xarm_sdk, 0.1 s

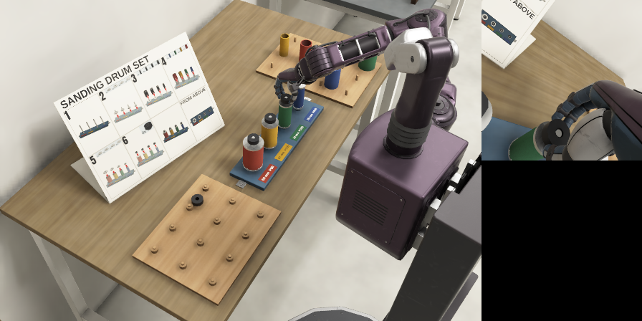R 489 -268 119, 0 1 -100, 98 -19 0, 24, tips 12 21 104, 20 58 105, 5 58 104, -8 35 48, -18 34 43. Base. Camera -155 659 1107, 44 -50 -74, -75 -66 0
arm.set_servo_cartesian([488.9, -267.7, 119.3, -179.8, -0.3, 79.1])
arm.set_gripper_position(257)
arm.move_thumb(12.0, 21.2, 104.0)
arm.move_index(20.5, 58.2, 105.2)
arm.move_middle(5.3, 58.2, 104.4)
arm.move_ring(-8.1, 34.5, 47.7)
arm.move_little(-18.0, 34.0, 43.3)
base.move(0.0, 0.0, 0.0)

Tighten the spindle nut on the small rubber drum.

arm.set_servo_cartesian([489.6, -266.9, 118.9, -179.6, 0.1, 52.6])
arm.set_gripper_position(104)
arm.move_thumb(15.7, 40.1, 98.0)
arm.move_index(18.9, 48.6, 102.8)
arm.move_middle(5.1, 49.9, 101.6)
arm.move_ring(-8.6, 35.1, 47.1)
arm.move_little(-17.8, 34.0, 43.3)
base.move(-0.1, 0.0, 0.0)
